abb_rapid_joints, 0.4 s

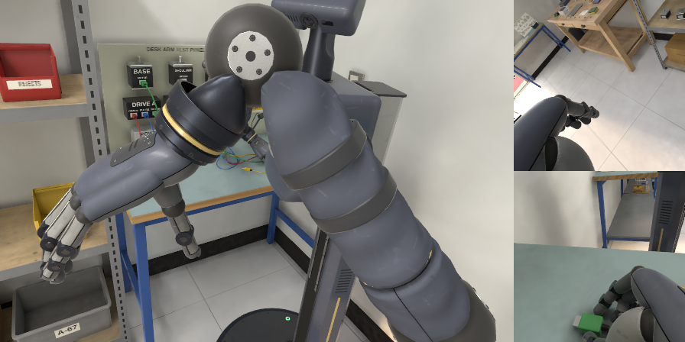R joints 147 83 126 79 -49 66 42, -53 -610 14, -63 -21 -74, -31 95 0, 11, tips 16 28 123, 16 64 124, 6 43 73, -10 40 65, -21 39 59. L joints 6 83 42 111 88 -102 17, 389 470 432, 0 0 -100, -100 0 0, 96, tips 15 12 123, 21 -106 124, 4 -106 125, -13 -107 122, -28 -104 102. Torso joints 743. Base. Camera 331 744 666, -19 -87 -46, -98 17 9
T_ROB_R: MoveAbsJ [146.6,82.7,125.9,78.7,-48.6,66.2,41.7], vmax, fine, tool0;
T_ROB_R: g_MoveTo 11.0;
T_ROB_R: Set_thumb [15.6,27.9,123.1];
T_ROB_R: Set_index [16.1,64.4,124.0];
T_ROB_R: Set_middle [6.4,43.4,73.3];
T_ROB_R: Set_ring [-9.6,40.1,65.3];
T_ROB_R: Set_little [-21.3,39.4,58.7];
T_ROB_L: MoveAbsJ [5.5,82.7,42.5,111.5,88.1,-102.1,17.0], vmax, fine, tool0;
T_ROB_L: g_MoveTo 96.0;
T_ROB_L: Set_thumb [15.0,12.0,123.1];
T_ROB_L: Set_index [21.1,-105.6,124.2];
T_ROB_L: Set_middle [3.9,-106.2,125.3];
T_ROB_L: Set_ring [-12.6,-106.9,121.5];
T_ROB_L: Set_little [-28.1,-104.4,102.2];
Set_torso [743.0];
Set_base [0.0,0.0,0.0];

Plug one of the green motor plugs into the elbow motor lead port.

T_ROB_R: MoveAbsJ [146.6,82.9,126.1,78.7,-48.9,66.2,42.0], vmax, fine, tool0;
T_ROB_R: g_MoveTo 20.5;
T_ROB_R: Set_thumb [14.5,22.2,124.8];
T_ROB_R: Set_index [14.7,71.2,125.5];
T_ROB_R: Set_middle [6.3,43.9,74.6];
T_ROB_R: Set_ring [-9.7,40.2,66.4];
T_ROB_R: Set_little [-21.6,39.5,60.0];
T_ROB_L: MoveAbsJ [5.6,82.7,42.4,111.5,88.2,-102.1,17.1], vmax, fine, tool0;
Set_base [-0.1,0.0,0.0];
